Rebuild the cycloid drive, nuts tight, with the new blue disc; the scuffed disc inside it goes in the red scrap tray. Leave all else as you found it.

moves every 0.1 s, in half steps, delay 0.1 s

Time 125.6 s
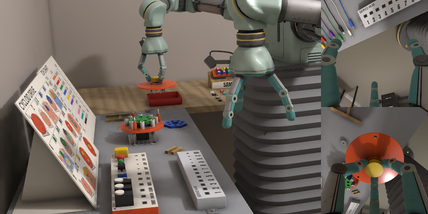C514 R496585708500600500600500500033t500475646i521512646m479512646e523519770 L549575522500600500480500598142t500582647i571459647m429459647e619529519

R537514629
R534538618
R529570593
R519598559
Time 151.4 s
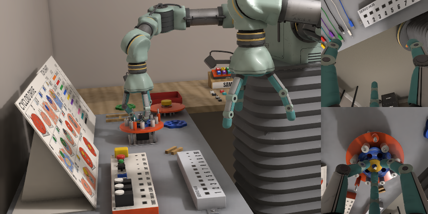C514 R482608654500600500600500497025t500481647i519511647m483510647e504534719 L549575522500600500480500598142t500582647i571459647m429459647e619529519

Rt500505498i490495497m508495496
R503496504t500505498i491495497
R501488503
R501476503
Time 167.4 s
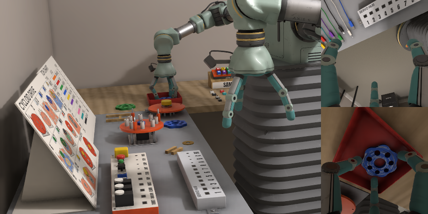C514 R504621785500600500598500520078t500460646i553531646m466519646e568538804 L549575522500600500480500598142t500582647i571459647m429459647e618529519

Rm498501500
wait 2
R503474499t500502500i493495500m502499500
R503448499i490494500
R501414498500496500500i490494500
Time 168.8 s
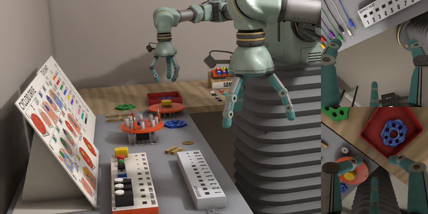C514 R505597763500600501596500529062t500462646i535521646m468519647e565535803 L549575522500600500480500598142t500582647i571459647m429459647e618529519

R513498361498490499500i499499500e412468457
R513498361498490499500e406468450
R514498359500490500500
R512496358497490501500
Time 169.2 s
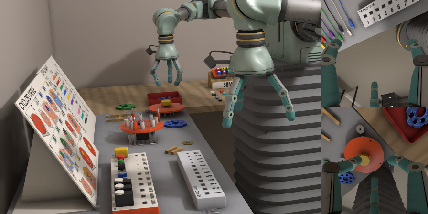C514 R507597741500600500594500534062t500461647i534520646m467519647e552530797 L549575522500600500480500598142t500582647i571459647m429459647e618529519

R511498360497488501500
R511498360498488499500
R513500361498490499500
R513502361498490499500
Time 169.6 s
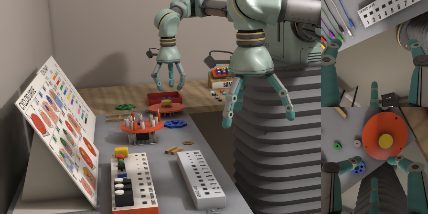C514 R508596718500600500592500540062t500461647i534520646m466519647e535526785 L549575522500600500480500598142t500582647i571459647m429459647e618529519

R512510362498490499500
R511536378499490502500
R508564401499490502500
R508586437497490501500
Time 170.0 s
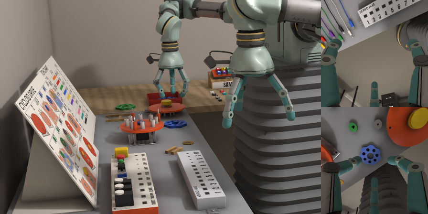C514 R509600696500600501589500545062t500461647i534520646m466519647e519526767 L549575522500600500480500598142t500582647i571459647m429459647e619529519

R506588467497492501500e474552458
R504564488
R503536499
R502512501500498500500
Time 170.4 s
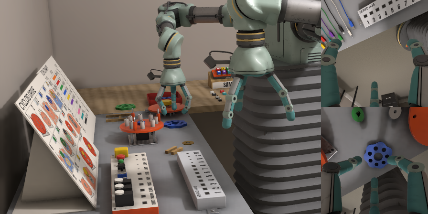C514 R510612690500600500588500548062t500461647i534520646m466519647e514534758 L549575522500600500480500598142t500582647i571459647m429459647e619529519

hold
hold
hold
Rt500501500i505503501m501500500
hold
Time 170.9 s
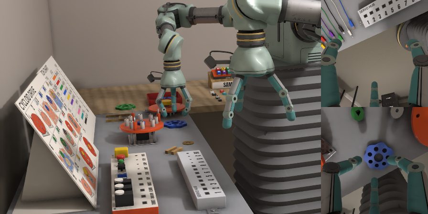C514 R510614690500600500587500549062t500461647i534520646m466519647e513535757 L549575522500600500480500598142t500582647i571459647m429459647e619529519

Ri505503501
Ri506503500
Ri506503500
Ri506503500
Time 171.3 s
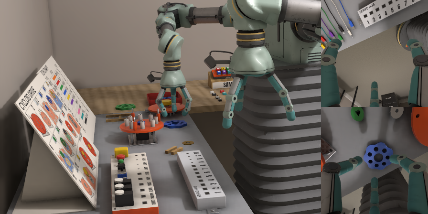C514 R510613690500600500587500549065t500462647i540523647m467519647e513535757 L549575522500600500480500598142t500582647i571459647m429459647e619529519

Ri505503500
Ri505503500
Ri505503500
Ri505503500
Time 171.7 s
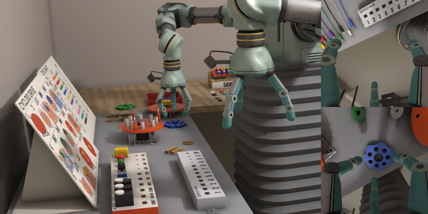C514 R510613690500600500587500549070t500462647i546526647m467519647e513535757 L549575522500600500480500598142t500582647i571459647m429459647e619529519

Ri505503499
Ri504503499
Ri503502499
hold
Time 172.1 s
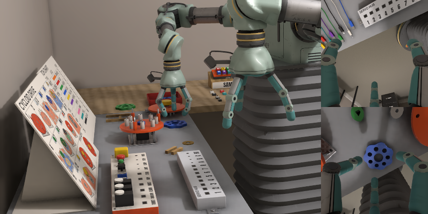C514 R510613690500600500587500549074t500462647i552530647m467519647e513535757 L549575522500600500480500598142t500582647i571459647m429459647e619529519

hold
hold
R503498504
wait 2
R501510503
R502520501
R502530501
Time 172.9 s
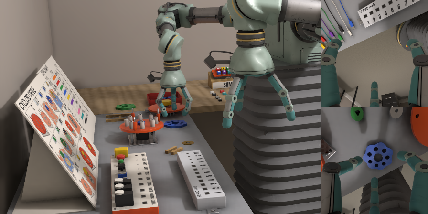C514 R510614690500600500587500549076t500462647i553531646m467519647e513535758 L549575522500600500480500598142t500582647i571459647m429459647e619529519

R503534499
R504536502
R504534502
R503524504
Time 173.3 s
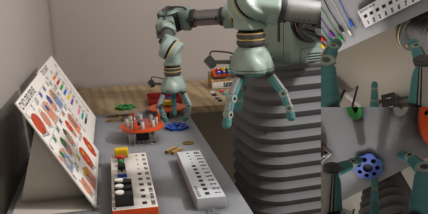C514 R510619690500600500587500549076t500462647i553531646m467519647e513538757 L549575522500600500480500598142t500582647i571459647m429459647e619529519

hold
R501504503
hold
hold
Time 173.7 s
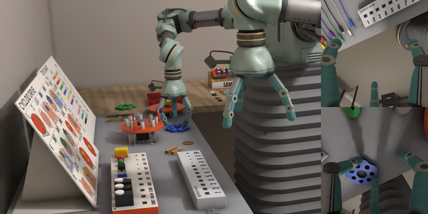C514 R510622690500600500587500549075t500462647i553531646m468519646e513540757 L549575522500600500480500598142t500582647i571459647m429459647e619529519

R501486503
R501470503
R501452503
R501446503
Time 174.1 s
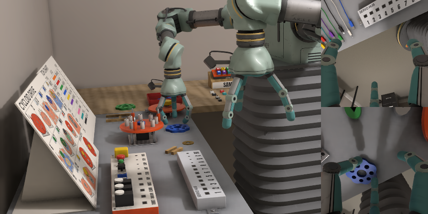C514 R510620690500600500587500549076t500462647i553531646m467519646e513539757 L549575522500600500480500598142t500582647i571459647m429459647e619529519

R501458503
hold
hold
hold
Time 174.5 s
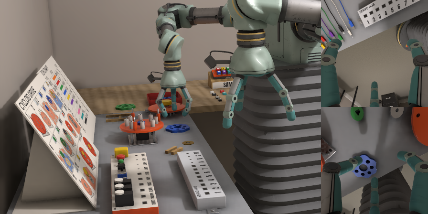C514 R510614690500600500587500549076t500462647i553531646m467519647e513535758 L549575522500600500480500598142t500582647i571459647m429459647e619529519

hold
R500498482500540500500
R500498464500578500500
R500498448500610500500
R498500443499618502500
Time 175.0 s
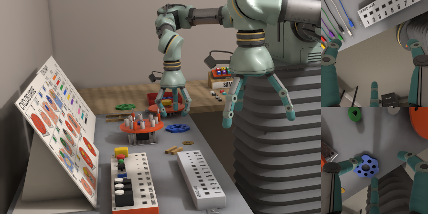C514 R510614688500600500594500534076t500462647i553531646m467519647e512537756 L549575522500600500480500598142t500582647i571459647m429459647e619529519

R498510447499606502500
R499520457499584502500e486536457
R500528473500554500500
R500532487
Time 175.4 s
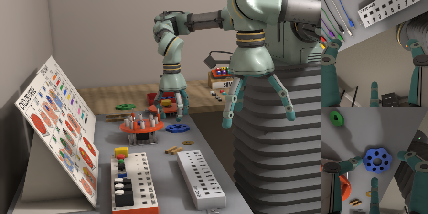C514 R509615679500600500597500476076t500462647i553531646m467519647e510543748 L549575522500600500480500598142t500582647i571459647m429459647e619529519

R502534496
R502534501
R502524501
hold
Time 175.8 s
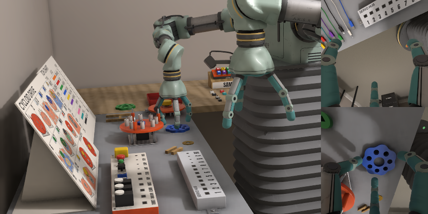C514 R509620677500600501593500464076t500462647i553531646m467519647e509547746 L549575522500600500480500598142t500582647i571459647m429459647e619529519

hold
hold
hold
Rt500508500i492496500m507495500
Rt500510500i489494500m509494500
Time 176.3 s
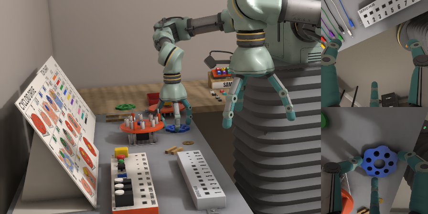C514 R509622677500600500593500464075t500462647i553531646m468519647e509548746 L549575522500600500480500598142t500582647i571459647m429459647e619529519

Rt500502500i489494500m504497500
Rt500503499i496497500m504498499
Rt500507498i492495500m508495497
Rt500509498i490494500m511494497
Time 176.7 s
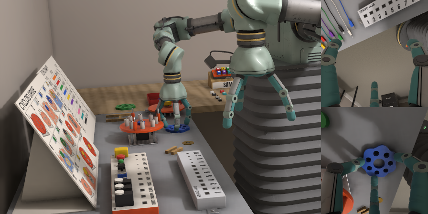C514 R509622677500600500593500464061t500469646i547527646m473515646e509548746 L549575522500600500480500598142t500582647i571459647m429459647e619529519

Rt500508498m511494497
hold
R501498503i489494499
R501490503
R501480503
R501466503
R501466503
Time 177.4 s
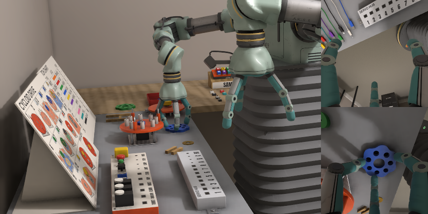C514 R509621677500600500593500464061t500470646i547527647m473515647e509548746 L549575522500600500480500598142t500582647i571459647m429459647e619529519

R504474502
hold
hold
hold
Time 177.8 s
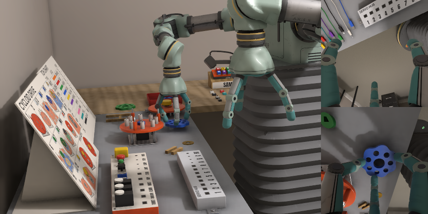C514 R509617677500600500593500464061t500470646i547527647m473515647e509545746 L549575522500600500480500598142t500582647i571459647m429459647e619529519

hold
R501460503500490500500
R499420502500478500500
R495388497497470501500
R486382488500466500500
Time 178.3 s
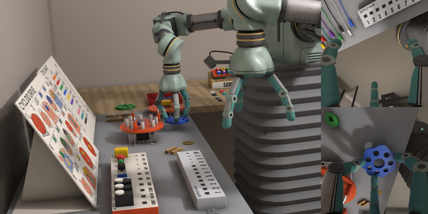C514 R509612677500600500595500468061t500470646i547527647m473515647e509542746 L549575522500600500480500598142t500582647i571459647m429459647e619529519

R464396468500464500500
R441420448500464500500
R424450430500464500500
R412474422500464500500
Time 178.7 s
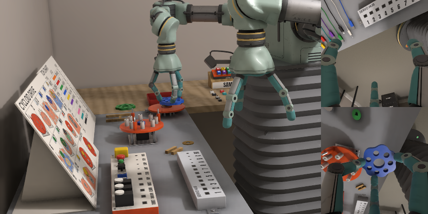C514 R504596673500600500599500487061t500470646i547527647m473515647e508530743 L549575522500600500480500598142t500582647i571459647m429459647e619529519

R408490417500464500500
R408500420500464500500
R419512430499468502500
R436524445499472502500
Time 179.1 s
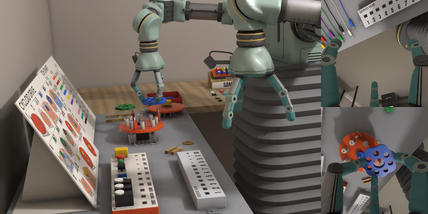C514 R490593660501600501600499507061t500470646i547527647m473515647e505526728 L549575522500600500480500598142t500582647i571459647m429459647e619529519

R459538466
R480544483499490502500
R496534495
hold
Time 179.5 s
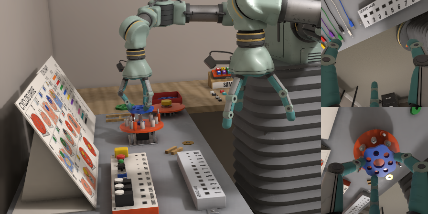C514 R481598652500600501598499519061t500470646i547527647m473515647e504529718 L549575522500600500480500598142t500582647i571459647m429459647e619529519

hold
hold
R501498503
hold
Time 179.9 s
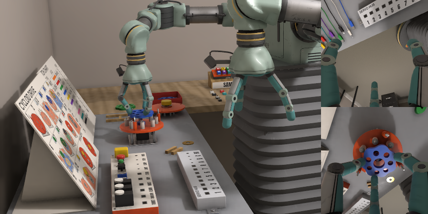C514 R481601652500600500598500520061t500470646i547527647m473515647e504531718 L549575522500600500480500598142t500582647i571459647m429459647e619529519

R501502503
R503508504
R504514502
R504514502
R502510501
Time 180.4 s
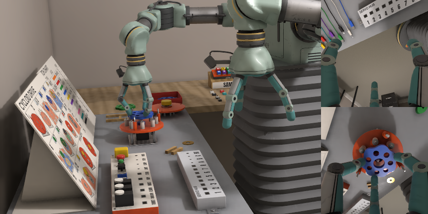C514 R481602652500600500598500520061t500470646i547527647m473515647e504532718 L549575522500600500480500598142t500582647i571459647m429459647e619529519

hold
R501500503
hold
hold
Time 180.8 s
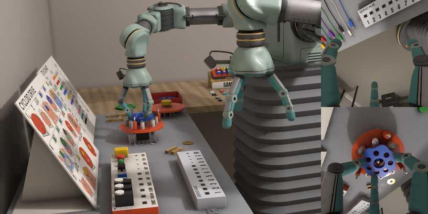C514 R481604652500600500598500520061t500470646i547527647m473515647e504533718 L549575522500600500480500598142t500582647i571459647m429459647e619529519

R501504503
R501510503
R501516503
R504518502
hold
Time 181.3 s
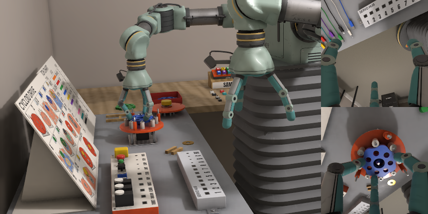C514 R481606652500600500598500520061t500470646i547527647m473515647e504534718 L549575522500600500480500598142t500582647i571459647m429459647e619529519

R504506502
hold
R501498503
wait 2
R501504503
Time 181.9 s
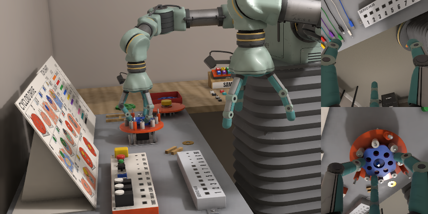C514 R481607652500600500598500520061t500470646i547527647m473515647e504535718 L549575522500600500480500598142t500582647i571459647m429459647e619529519

R501508503
R503508504
R504504502
hold
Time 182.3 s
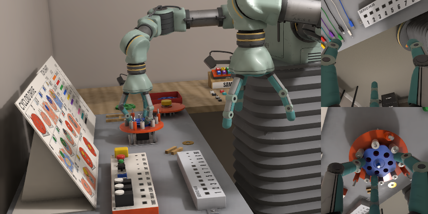C514 R481609652500600500598500520061t500470646i547527647m473515647e504536718 L549575522500600500480500598142t500582647i571459647m429459647e619529519

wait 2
Rt500495500i506503500m497502500
R501498503
hold
Rt500494500i505503499m496502500
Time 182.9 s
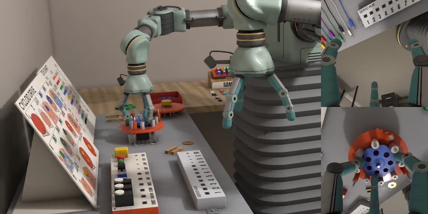C514 R481609652500600500598500520065t500467646i549528647m472516647e504536718 L549575522500600500480500598142t500582647i571459647m429459647e619529519

Rt500494500i503502500m496502500
Ri501501500m496502500
Rt500497500m496502500
Rt500497500m497502500
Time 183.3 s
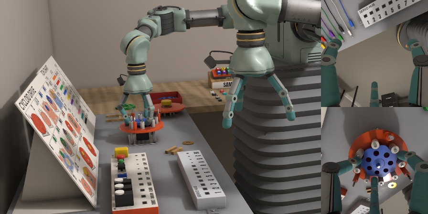C514 R481609652500600500598500520077t500460646i554531647m468518647e504536718 L549575522500600500480500598142t500582647i571459647m429459647e619529519

Rt500497501
hold
Rt500500501
Rt500502500
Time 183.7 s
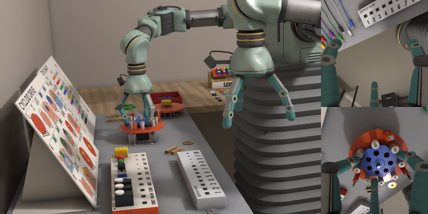C514 R481609652500600500598500520081t500457647i554531647m465520647e504536718 L549575522500600500480500598142t500582647i571459647m429459647e619529519

Rt500504499
Rt500504499
R502486501t500509500i493496500m507496500
R502462501t500512500i489494500m511494500
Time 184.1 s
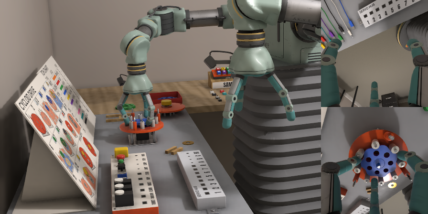C514 R481609652500600500598500520079t500460647i554531647m465520647e504536718 L549575522500600500480500598142t500582647i571459647m429459647e619529519

R515442497t500512500m511494500
R539430490t500506500i489494500m505497500
R571438480t500504500i490494500m505497500
R596456470i490494500m503498500
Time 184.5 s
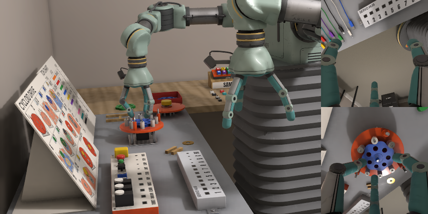C514 R483602651500600500598500520054t500473647i543525647m475514647e504531718 L549575522500600500480500598142t500582647i571459647m429459647e619529519

R613476463i490494500
R620490462i489494500
R620502462i489494500
R620518462t500501499i499499499m502499499
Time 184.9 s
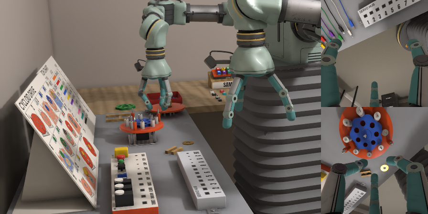C514 R499597646499600500598500520042t500475647i531518647m478513647e504528715 L549575522500600500480500598142t500582647i571459647m429459647e619529519

R604542468t500505498i497498498m506496497
R579574477t500501500i499499500m501500500
R549592487t500502500i494497499m503498499
R525594495t500504499i490495498m506497498
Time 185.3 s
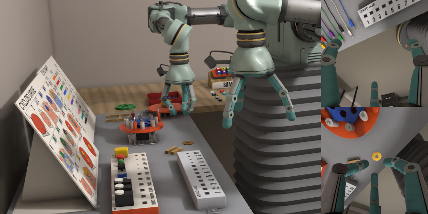C514 R516603640500600501598500520033t500478645i526515646m482511645e504533708 L549575522500600500480500598142t500582647i571459647m429459647e619529519

R512574499498500499500t500497501i497499501m497502501
R505546503t500496501
R504520502
hold
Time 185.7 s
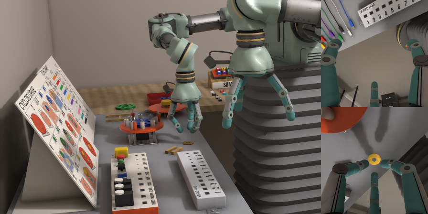C514 R519616639500600500598500520031t500476646i521512646m481511646e504543706 L549575522500600500480500598142t500582647i571459647m429459647e619529519

hold
hold
R499510502
R499524502
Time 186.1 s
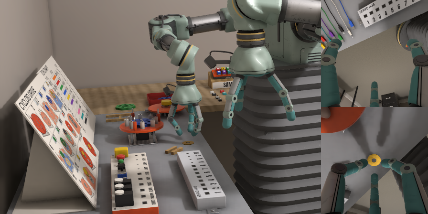C514 R519617639500600500598500520035t500475647i522513647m478513647e504543706 L549575522500600500480500598142t500582647i571459647m429459647e619529519

R499538502
R502540501
R502532501
hold
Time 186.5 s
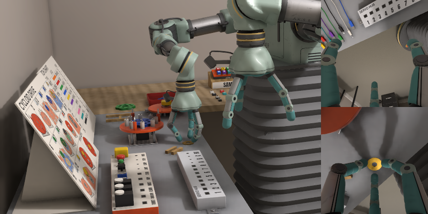C514 R519623639500600500598500520035t500475647i522513647m478513647e505547706 L549575522500600500480500598142t500582647i571459647m429459647e619529519

hold
hold
Rt500504500i496498500m503498500
Rt500505500i496497500m504497500
Rt500505500
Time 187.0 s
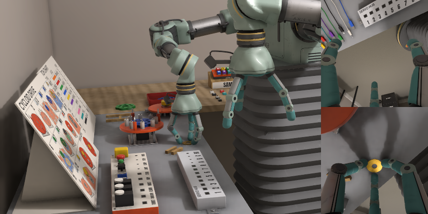C514 R519624639500600500598500520034t500475647i521513647m478513647e505548706 L549575522500600500480500598142t500582647i571459647m429459647e619529519

Rt500505500i496497500m504497500
Rt500505500i496497500m504498500
Rt500505500i495497500m504498500
Rt500502499i497498499m503498499
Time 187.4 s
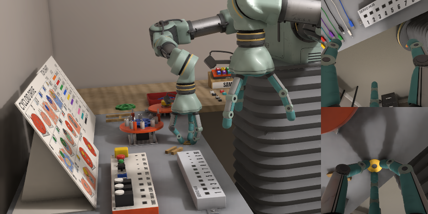C514 R519624639500600500598500520024t500481647i518510647m482510647e505548706 L549575522500600500480500598142t500582647i571459647m429459647e619529519

R501502503t500505497i492496496m508496496
Ri492495496
R501496503
R501490503
R501480503
